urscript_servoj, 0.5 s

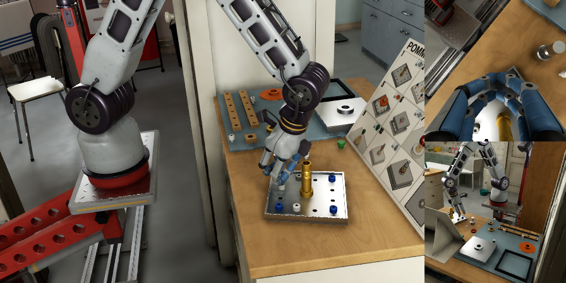R joints 25 30 116 10 53 -73, 671 -146 45, -22 26 -94, 76 64 -1, 0, tips 18 -5 147, 18 8 147, -18 6 146, -18 -5 146. Torso joints 403. Base. Camera 519 -952 600, 2 87 -48, 99 -8 -11
servoj([0.4423, 0.5225, 2.0243, 0.1713, 0.9210, -1.2684])
rq_move(255)
set_thumb([0.018, -0.005, 0.147])
set_index([0.018, 0.008, 0.147])
set_middle([-0.018, 0.006, 0.146])
set_ring([-0.018, -0.005, 0.146])
set_torso([0.403])
set_base([0.000, 0.000, 0.0000])

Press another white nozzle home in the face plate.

servoj([0.4385, 0.5160, 2.0229, 0.1733, 0.9345, -1.2652])
rq_move(227)
set_thumb([0.018, -0.018, 0.146])
set_index([0.018, 0.018, 0.147])
set_middle([-0.018, 0.019, 0.147])
set_ring([-0.018, -0.019, 0.147])
